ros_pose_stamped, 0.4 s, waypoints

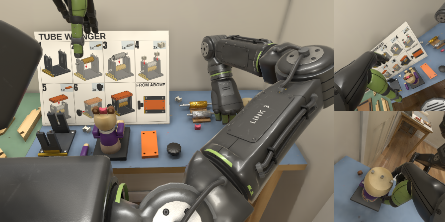R 401 -417 84, 0 -22 -98, -100 -1 0, 31, tips 16 14 125, 15 76 125, 6 45 63, -10 43 55, -22 42 51. L 356 -64 361, 0 0 -100, -100 0 0, 96, tips 15 12 123, 21 -106 124, 4 -106 125, -13 -107 122, -28 -104 102. Camera -109 -205 546, 78 -3 -62, -4 -100 0
right_pose: {position: {x: 0.4012, y: -0.4173, z: 0.0842}, orientation: {x: 0.706, y: -0.700, z: 0.079, w: 0.079}}
right_gripper: {position: 0.0310}
right_thumb: {thumb_x: 0.0159, thumb_y: 0.0141, thumb_z: 0.1246}
right_index: {index_x: 0.0155, index_y: 0.0756, index_z: 0.1253}
right_middle: {middle_x: 0.0062, middle_y: 0.0447, middle_z: 0.0632}
right_ring: {ring_x: -0.0104, ring_y: 0.0432, ring_z: 0.0555}
right_little: {little_x: -0.0220, little_y: 0.0419, little_z: 0.0506}
left_pose: {position: {x: 0.3560, y: -0.0637, z: 0.3607}, orientation: {x: -0.707, y: 0.707, z: 0.001, w: 0.000}}
left_gripper: {position: 0.0960}
left_thumb: {thumb_x: 0.0150, thumb_y: 0.0120, thumb_z: 0.1231}
left_index: {index_x: 0.0211, index_y: -0.1056, index_z: 0.1242}
left_middle: {middle_x: 0.0040, middle_y: -0.1062, middle_z: 0.1253}
left_ring: {ring_x: -0.0126, ring_y: -0.1069, ring_z: 0.1215}
left_little: {little_x: -0.0282, little_y: -0.1044, little_z: 0.1022}

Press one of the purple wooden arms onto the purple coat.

right_pose: {position: {x: 0.4019, y: -0.4173, z: 0.0862}, orientation: {x: 0.705, y: -0.700, z: 0.079, w: 0.079}}
right_gripper: {position: 0.0157}
right_thumb: {thumb_x: 0.0171, thumb_y: 0.0367, thumb_z: 0.1206}
right_index: {index_x: 0.0177, index_y: 0.0538, index_z: 0.1204}
right_middle: {middle_x: 0.0062, middle_y: 0.0447, middle_z: 0.0631}
right_ring: {ring_x: -0.0106, ring_y: 0.0435, ring_z: 0.0553}
right_little: {little_x: -0.0215, little_y: 0.0419, little_z: 0.0505}
left_pose: {position: {x: 0.3557, y: -0.0633, z: 0.3609}, orientation: {x: -0.707, y: 0.707, z: 0.000, w: 0.000}}
